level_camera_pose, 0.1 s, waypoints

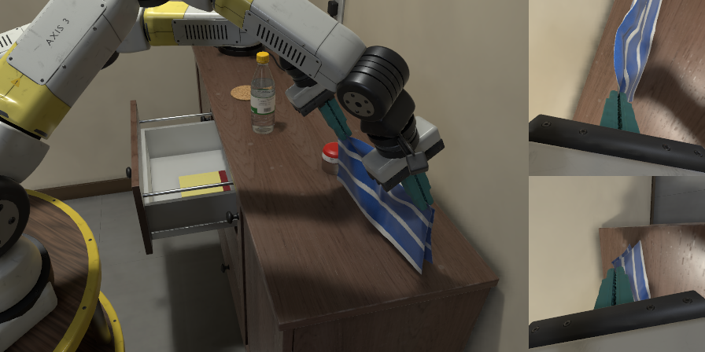R 263 495 601, 47 87 15, -79 49 -37, 2. L 161 497 821, 51 86 4, -80 49 -36, 2. Camera 884, 0 60 80, 100 0 0
R566624400547587515421549463002 L540624455551586504420549464002

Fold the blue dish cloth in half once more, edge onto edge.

R566621398550585515420552469000 L543621455555584504421553469000
